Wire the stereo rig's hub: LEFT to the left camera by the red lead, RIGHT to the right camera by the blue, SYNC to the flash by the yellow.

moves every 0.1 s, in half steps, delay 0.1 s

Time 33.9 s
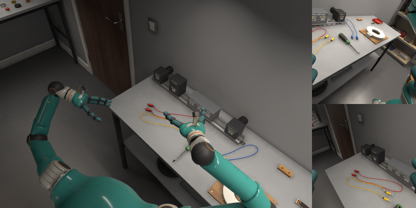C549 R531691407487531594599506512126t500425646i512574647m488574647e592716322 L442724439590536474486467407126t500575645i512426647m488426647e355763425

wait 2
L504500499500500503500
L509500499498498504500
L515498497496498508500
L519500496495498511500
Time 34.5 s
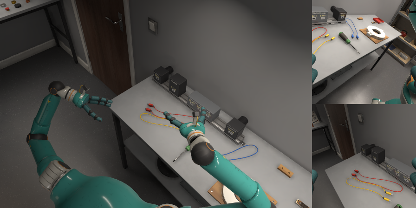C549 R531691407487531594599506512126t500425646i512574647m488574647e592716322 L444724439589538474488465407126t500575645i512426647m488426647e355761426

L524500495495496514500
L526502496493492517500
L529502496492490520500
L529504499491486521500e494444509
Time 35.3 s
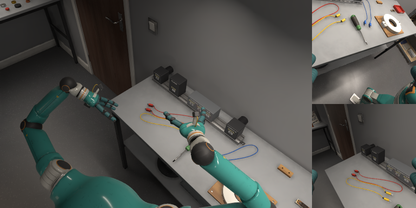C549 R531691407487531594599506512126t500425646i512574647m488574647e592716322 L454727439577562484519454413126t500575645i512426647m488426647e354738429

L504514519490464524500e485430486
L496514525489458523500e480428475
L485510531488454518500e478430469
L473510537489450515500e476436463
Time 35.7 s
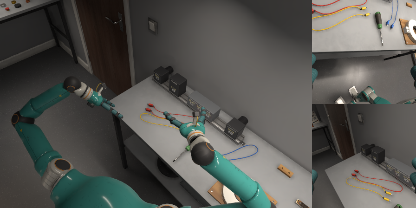C549 R531691407487531594599506512126t500425646i512574647m488574647e592716322 L453730445568574501552453428126t500575645i512426647m488426647e350722425

L460510541489448513500e469442453
L450506544487444507500e469444446
L441504545487440502500e466456443
L433502544486440498500e465466439
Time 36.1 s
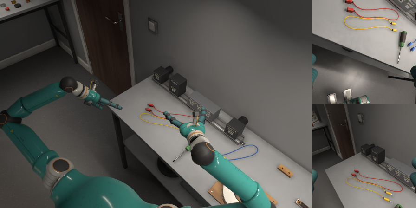C549 R531691407487531594599506512126t500425646i512574647m488574647e592716322 L442732455559579520578452461126t500575645i512426647m488426647e344711414

L426504541485440493500e464474437
L419504539485440489500e464484433
L417504533487440485500e465496434
L418508527484444482500e466506436
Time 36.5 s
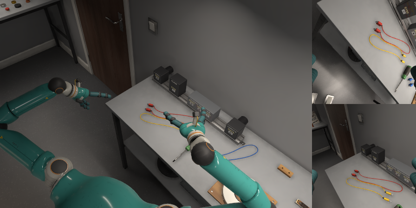C549 R531691407487531594599506512126t500425646i512574647m488574647e592716322 L425733463552577537582443504126t500575645i512426647m488426647e336707399

L419512521484446477500e469514436
L421516517485448476500e471520439
L429516512485454476500e475524444
L436520507484458475500e478528449
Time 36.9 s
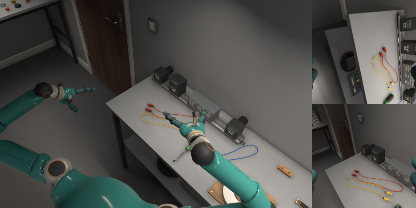C549 R531690407487531594599506512126t500425646i512574647m488574647e592716322 L408736467549573547562432540126t500575645i512426647m488426647e330711386

L444524504484462475500e482532454
L452524502486468473500e485530459
L461524501487472475500e487532465
L467522499488476479500e490532473
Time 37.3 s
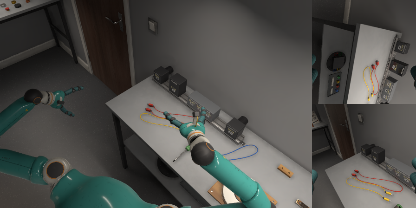C549 R531691407487531594599506512126t500425646i512574647m488574647e592716322 L397741468551568553535428560126t500575645i512426647m488426647e326718377

L474520499490480483500e494526477
L482516498492484486500e495520479
L486512498495488489500e497518485
L492510499495492494500e497514492
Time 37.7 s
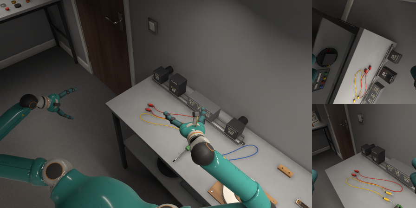C549 R531691407487531594599506512126t500425646i512574647m488574647e592716322 L393745467551566555519429568126t500575645i512426647m488426647e325723373

L497504500498496497500
hold
hold
hold
Rt500503500i500499499m500499499
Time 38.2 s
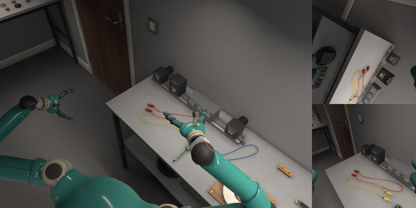C549 R531691407487531594599506512126t500426646i512573647m488573647e592716322 L393745467551566555516429569126t500575645i512426647m488426647e325724372

Rt500500499i500493501m500493501
Rt500506501i500480505m500480505
Rt500508503i500480505m500480505
Rt500509503i500480504m500480504
Rt500508502i500480502m500480502
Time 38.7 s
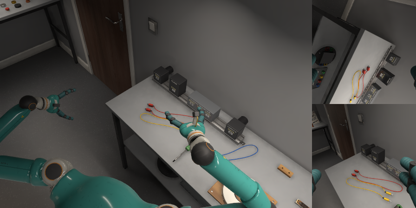C549 R531691407487531594599506512103t500433648i512554651m488554651e592716322 L393745467551566555517429569126t500575645i512426647m488426647e325724372

Ri500480501m500480501
Rt500504500i500480500m500480500
Rt500505500i500480498m500480498
Rt500506500i500481497m500481497
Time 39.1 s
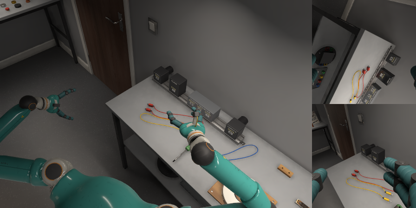C549 R531691407487531594599506512074t500439648i512531652m488531652e592716322 L393745467551566555517429569126t500575645i512426647m488426647e325724372

Rt500508500i500481496m500481496
Rt500509499i500481495m500481495
Rt500510499i500482494m500482494
R500498503t500510498i500486494m500486494
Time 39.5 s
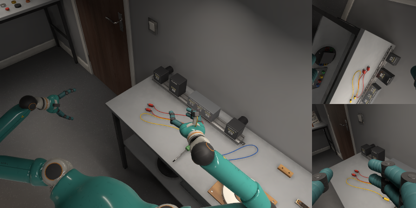C549 R531691407487531594599506512041t500450648i512508647m488508647e592716322 L393745467551566555517429569126t500575645i512426647m488426647e325724372

R499496506503500498500t500510498i500491495m500491495
R498492511508498497500t500507498i500494495m500494495
R497488517511496495500i500495495m500495495
R498484524514496492500i500496496m500496496e499500508
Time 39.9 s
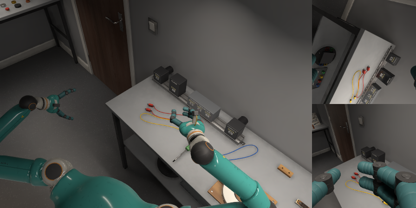C549 R530689409486527595599503514022t500459646i512498640m488498640e592716324 L393745467551566555517429569126t500575645i512426647m488426647e325724372

R495478528517496490500e500500510
R492474530521494488500e499502516
R490472534524494482500e499506526
R487468537528494480500e499504526
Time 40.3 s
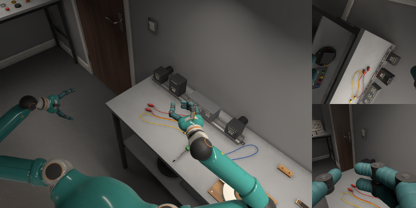C549 R529683416484513598598491517019t500460645i512496638m488496638e592717327 L393745467551566555517429569126t500575645i512426647m488426647e325724372

R483466537531492478500e499506526
R477466536533490474500e498504524
R469466535535490470500e497504530
R459468532539488465500e496506532
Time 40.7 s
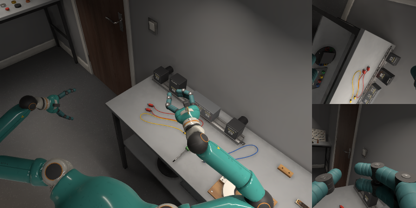C549 R523675424478493597593468519019t500460645i512496638m488496638e591717333 L393745467551566555517429569126t500575645i512426647m488426647e325724372

R451474528541488461500e495506534
R443478524543488457500e495504534
R431488518543486454500e492508540
R419494511545484450500e489502540
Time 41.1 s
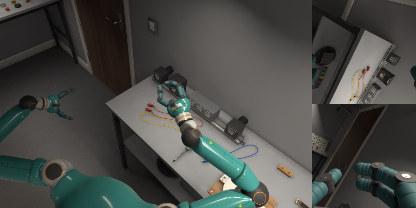C549 R510669429463473589576436512019t500460645i512496638m488496638e589718342 L393745467551566555516429569126t500575645i512426647m488426647e325724372

R412508504546482447500e486500539
R403520496547480442500e486504542
R396536489548480440500e484500543
R390552481549478438500e482494543
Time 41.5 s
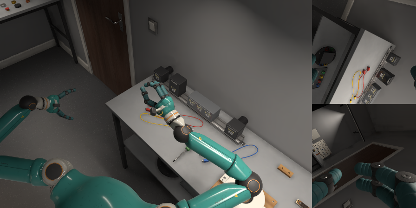C549 R489673428438465570542410492019t500460645i512496638m488496638e586718351 L393745467551566555517429569126t500575645i512426647m488426647e325724372

R386566472549474435500e477492544
R388580468549472435500e476490545
R393592464549470435500e472486547
R399602459548470433500
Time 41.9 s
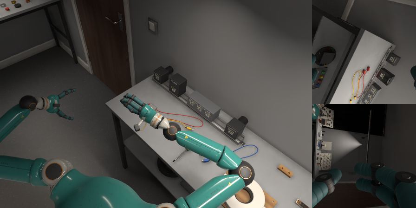C549 R464690420412480543502408460019t500460645i512496638m488496638e580716361 L393745467551566555516429569126t500575645i512426647m488426647e325724372

R411612458546470434500
R424618459545468436500e462474543
R438620466542470435500e460474541
R453624472541470434500e456468539
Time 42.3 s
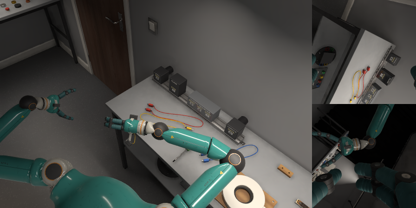C549 R447717410403514520476434429019t500460645i512496638m488496638e572712370 L393745467551566555517429569126t500575645i512426647m488426647e325724373

R469620481542472435500e457464533
R483616490540474439500e457462529
R497608500537478441500e453464527
R509598509537480441500e455464523
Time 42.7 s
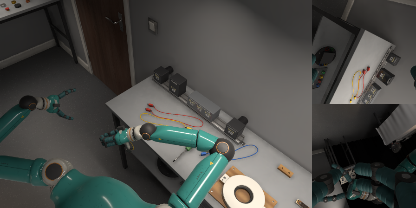C549 R442743407415551511471472409019t500460645i512496638m488496638e563705377 L393745467551566555517429569126t500575645i512426647m488426647e325724372

R517588517536482444500e457464519
R524576522533484449500e457466516
R528564524530486453500e461472514
R529552526528488457500
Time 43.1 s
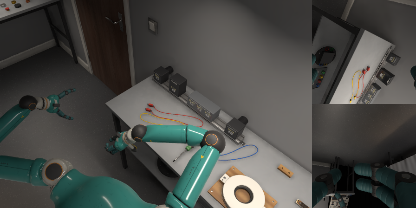C549 R448761412437576518479506402019t500460645i512496638m488496638e554698381 L393745467551566555516429569126t500575645i512426647m488426647e325724372

R528540529525490462500
R527530527521492468500
R524524522518492474500
R518516519516494478500
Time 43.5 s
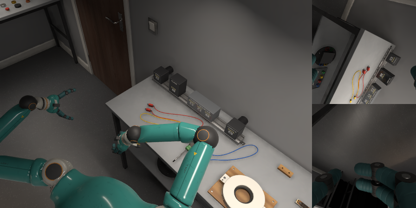C549 R454769418455585528490527404019t500460645i512496638m488496638e548694382 L393745467551566555517429569126t500575645i512426647m488426647e325724372

R513510515511496485500
R507506510507498490500
R504504505
hold
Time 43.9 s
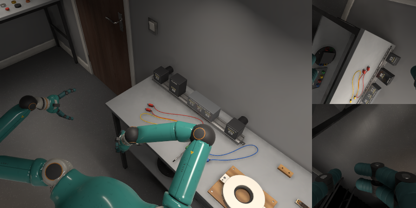C549 R456770421461586533494533406019t500460645i512496638m488496638e545693382 L393745467551566555517429569126t500575645i512426647m488426647e325724372

hold
hold
B503503496
B510508490
B517514483
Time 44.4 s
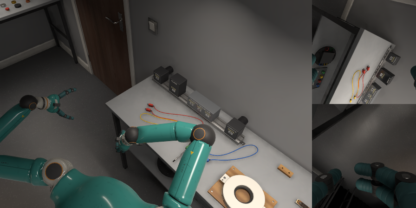C549 R457770422462586534493534406019t500460645i512496638m488496638e546693383 L394745469552565555517429568126t500575645i512426647m488426647e325724376

B524519476
B530523470
B535527465
B538530461
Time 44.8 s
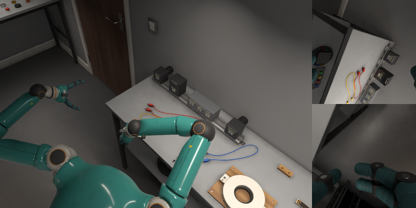C549 R461770437465586537485534407019t500460645i512496638m488496638e547693390 L403745489557566550523429567126t500575645i512426647m488426647e327724402

B541532458
B544534456
B544534456
B544534456
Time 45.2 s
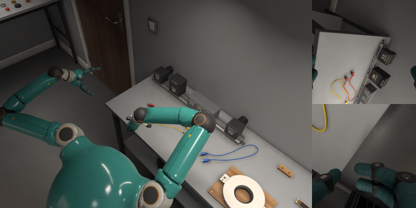C549 R471770458470586541473533410019t500460645i512496638m488496638e549693400 L420745518563566542532429563126t500575645i512426647m488426647e333724441

B542532457
B539530460
R502500499 B535527465
B530524470
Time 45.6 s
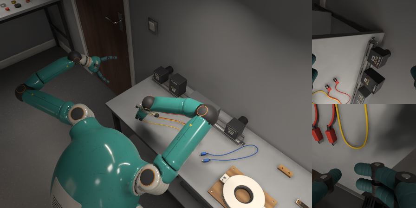C549 R482770476475586544462533414019t500460645i512496638m488496638e553693408 L439745541567566534539430559126t500575645i512426647m488426647e343724475

B524520475
B518514481
B511509488
B504504495
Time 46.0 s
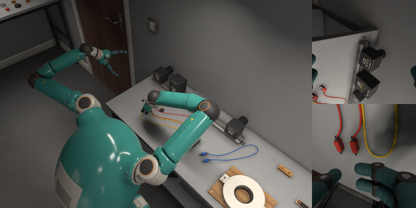C549 R489770484478586545457533416019t500460645i512496638m488496638e555693412 L450745552569566530543430557126t500575645i512426647m488426647e350724492

hold
hold
hold
hold
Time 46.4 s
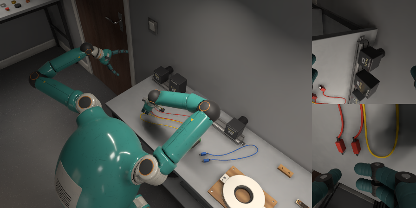C549 R489770483478586546457533416019t500460645i512496638m488496638e555693412 L450745551569566530543429556126t500575645i512426647m488426647e350724492

hold
hold
hold
R501528509
R505552516500498500500
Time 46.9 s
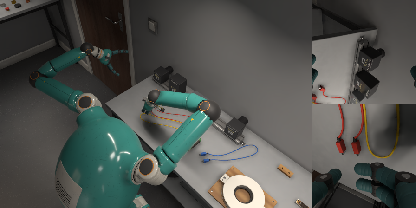C549 R489771484478586546457534416019t500460645i512496638m488496638e555694414 L450745552569566530543429556126t500575645i512426647m488426647e350724492

R503542515
hold
hold
hold
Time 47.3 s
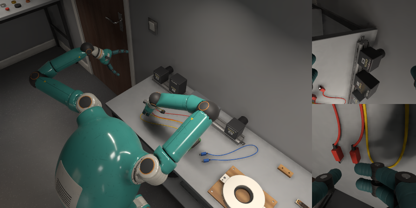C549 R489778486477586545458533416019t500460645i512496638m488496638e556698416 L450745552569566530543429556126t500575645i512426647m488426647e350724492

R502508506490496493500
R503518515479494488500
R501522519475492486500
R502524516476492488500
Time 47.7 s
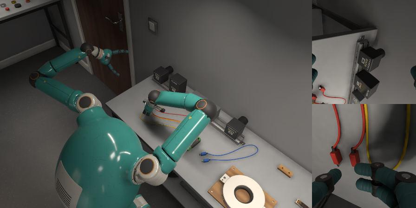C549 R490780488481591536462527412019t500460645i512496638m488496638e551699422 L450745552569566530543429556126t500575645i512426647m488426647e350724492

R501530509485494493500e478514528
R501536502
R500530500
R500520500
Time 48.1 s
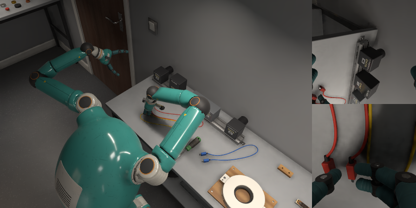C549 R490787489484595527467521408019t500460645i512496638m488496638e548702426 L450745552569566530543429556126t500575645i512426647m488426647e350724492

R500512500
R500504500
hold
hold
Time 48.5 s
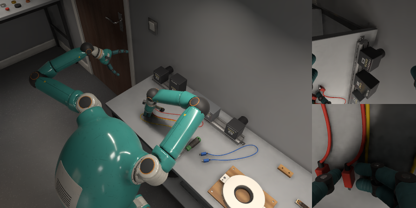C549 R490789489484595527466521408019t500460645i512496638m488496638e548703426 L450745552569566530543429556126t500575645i512426647m488426647e350724492

Rt500506500
Rt500516501
Rt500520499
Rt500520498
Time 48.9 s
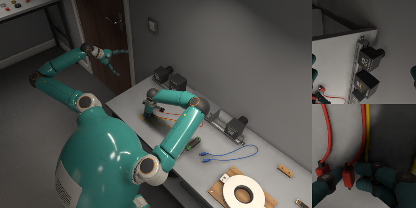C549 R490789489484595528466521408011t500468646i512496638m488496638e548703426 L450745552569566530543429556126t500575645i512426647m488426647e350724492

Rt500522495
Rt500523493i500499499m500498498
Ri500496497m500495496
Ri500493495m500491494
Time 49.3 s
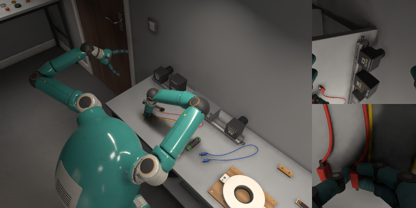C549 R490789489484595528466521408006t500477646i512500639m488500639e548702426 L450745552569566530543429556126t500575645i512426647m488426647e350724492

Rt500519493i500489493m500487492
Ri500486492m500486492
hold
hold
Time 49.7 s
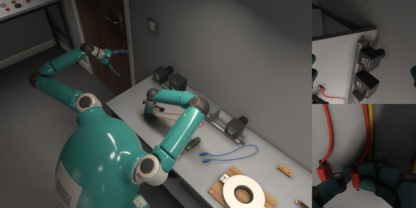C549 R490789489484595528466521408005t500477646i512500639m488500639e548703426 L450745552569566530543429556126t500575645i512426647m488426647e350724492

R500490500
R500476500498502501500
R501452509498510511500
R503434515495520524500
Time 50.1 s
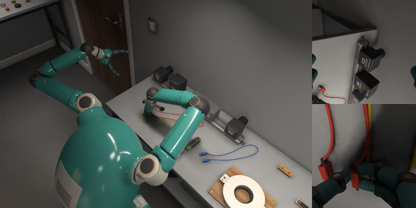C549 R490785489484595527465520409005t500477647i512499639m488499639e549701424 L450745552569566530543429556126t500575645i512426647m488426647e350724492

R504426519494524529500
R504428522494524529500
R503442525495524528500
R504460526495524528500
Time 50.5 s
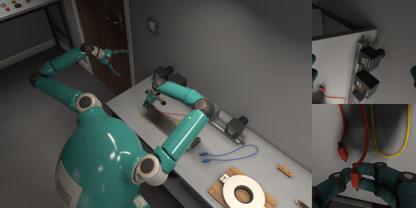C549 R490769494469591527446507416005t500477647i512499639m488499639e554702420 L450745552569566530543429556126t500575645i512426647m488426647e350724492

R504474529494524529500
R505482531494524529500
R504490529495524528500
R504494529495524528500
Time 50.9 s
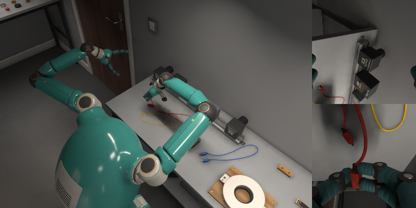C549 R491764500456584530432490427005t500477647i512499639m488499639e557707420 L450745552569566530543429556126t500575645i512426647m488426647e350724492

R504496529495524528500
R504498529494524529500
R504500529495524528500
R504502529495524528500
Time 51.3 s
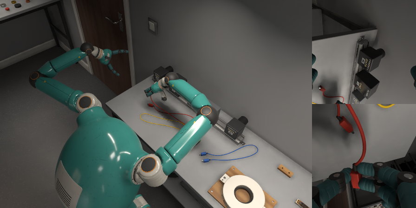C549 R491763507444575535424472441005t500477647i512499639m488499639e559713420 L450745552569566530543429556126t500575645i512426647m488426647e350724492

R502502530495524528500
R502502530494524529500
R502502530494524529500
R504502529495524528500
